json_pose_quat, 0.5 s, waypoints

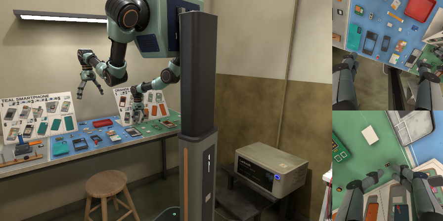R 518 -178 36, 0 0 -100, 70 71 0, 17, tips 0 -17 145, 12 16 147, -12 16 147. L 567 146 286, 0 0 -100, 0 -100 0, 126, tips 0 75 145, 12 -74 147, -12 -74 147. Base. Camera -573 741 511, 64 -72 -27, -75 -66 -3
{"right": {"position": [0.518, -0.178, 0.036], "rotation": [0.002, 0.380, 0.925, -0.001], "gripper": 0.017, "thumb": [0.000, -0.017, 0.145], "index": [0.012, 0.016, 0.147], "middle": [-0.012, 0.016, 0.147]}, "left": {"position": [0.567, 0.146, 0.286], "rotation": [0.000, -1.000, 0.000, 0.001], "gripper": 0.126, "thumb": [0.000, 0.075, 0.145], "index": [0.012, -0.074, 0.147], "middle": [-0.012, -0.074, 0.147]}, "base": [0.000, 0.000, 0.000]}

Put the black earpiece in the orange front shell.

{"right": {"position": [0.515, -0.175, 0.022], "thumb": [0.000, -0.018, 0.145], "index": [0.012, 0.017, 0.147], "middle": [-0.012, 0.017, 0.147]}, "left": {"rotation": [0.001, -1.000, 0.000, 0.000]}}
